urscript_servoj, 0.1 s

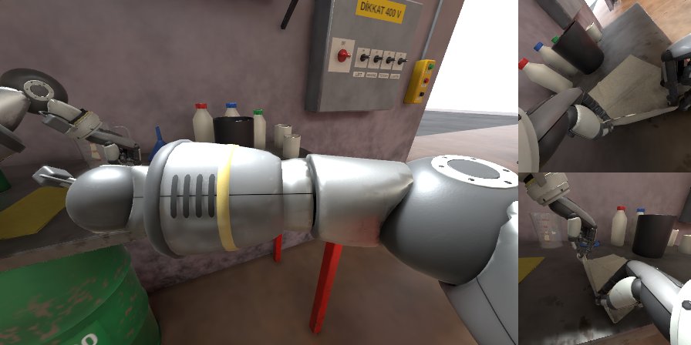R joints 150 -21 -90 90 -139 63 -55, 579 395 920, -1 66 -75, 96 22 17, 0, tips 12 33 105, 14 43 105, 6 38 53, -8 36 47, -18 35 43. L joints -3 86 81 101 98 -84 -8, 632 487 956, -5 1 -100, -96 28 5, 0, tips 12 -34 104, 14 -46 104, 6 -37 52, -9 -36 47, -18 -35 43. Torso joints 28. Head 24 24. Camera 406 38 1132, 84 37 -41, 41 -91 0
servoj([2.6192, -0.3634, -1.5770, 1.5621, -2.4247, 1.1010, -0.9593]) # right
rq_move(255) # right
set_thumb([0.012, 0.033, 0.105]) # right
set_index([0.014, 0.043, 0.105]) # right
set_middle([0.006, 0.038, 0.053]) # right
set_ring([-0.008, 0.036, 0.047]) # right
set_little([-0.018, 0.035, 0.043]) # right
servoj([-0.0471, 1.4976, 1.4109, 1.7557, 1.7098, -1.4721, -0.1373]) # left
rq_move(255) # left
set_thumb([0.012, -0.034, 0.104]) # left
set_index([0.014, -0.046, 0.104]) # left
set_middle([0.006, -0.037, 0.052]) # left
set_ring([-0.009, -0.036, 0.047]) # left
set_little([-0.018, -0.035, 0.043]) # left
set_torso([0.028])
set_head([0.4189, 0.4174])

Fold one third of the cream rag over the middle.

set_thumb([0.015, 0.053, 0.097]) # right
set_index([0.018, 0.024, 0.097]) # right
set_middle([0.006, 0.037, 0.053]) # right
set_ring([-0.009, 0.036, 0.047]) # right
set_little([-0.018, 0.034, 0.043]) # right
set_thumb([0.014, -0.045, 0.099]) # left
set_index([0.015, -0.035, 0.099]) # left
set_middle([0.006, -0.037, 0.053]) # left
set_ring([-0.009, -0.036, 0.046]) # left
set_little([-0.018, -0.034, 0.044]) # left
set_head([0.4173, 0.4173])
